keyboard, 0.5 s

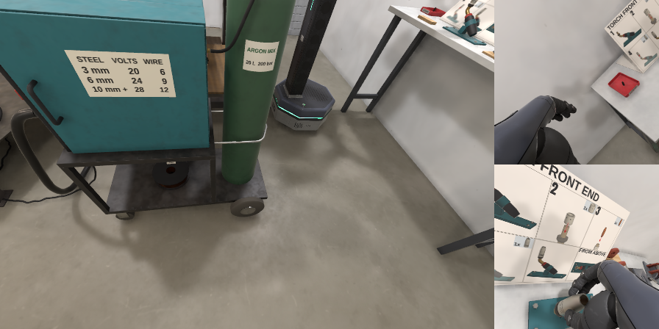R 1230 144 1357, 0 100 0, 90 0 -44, 19, tips 15 31 124, 23 64 125, 6 65 126, -11 43 56, -22 42 51. L 1029 -38 1858, 0 100 0, -100 0 4, 96, tips 15 12 123, 21 -106 124, 4 -106 125, -13 -107 122, -28 -104 102. Base. Camera 1193, 9 78 62, 99 -12 0

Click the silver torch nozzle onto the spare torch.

R> z9 thumb -1 -17 4 index 1 10 1 middle 0 12 3
